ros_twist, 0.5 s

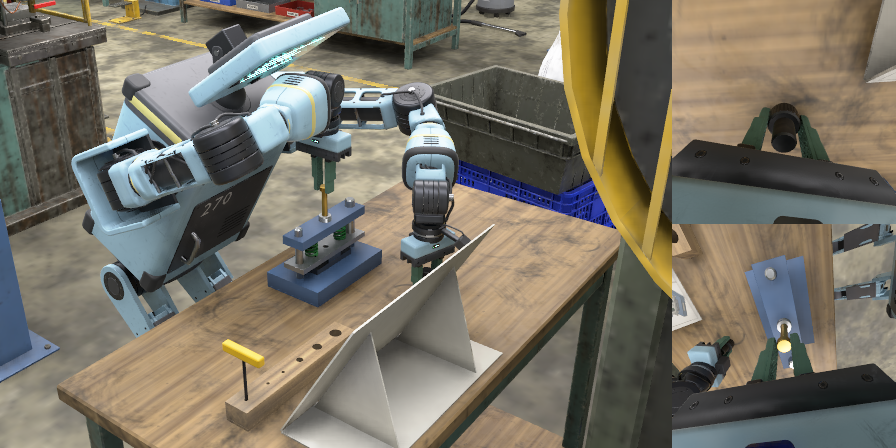R 347 29 219, 0 0 -100, -100 6 0, 19. L 566 90 17, 0 0 -100, -34 -94 0, 39. Base. Camera 1266 -1248 940, -51 73 -46, 82 57 -1

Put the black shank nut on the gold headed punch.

right_twist: {linear: {x: -0.001, y: -0.001, z: -0.046}, angular: {x: 0.00, y: 0.00, z: 0.00}}
right_gripper: {position: 0.009}
left_twist: {linear: {x: 0.000, y: 0.000, z: 0.000}, angular: {x: 0.00, y: 0.00, z: 0.00}}
left_gripper: {position: 0.030}
cmd_vel: {linear: {x: 0.000, y: 0.000}, angular: {z: 0.000}}
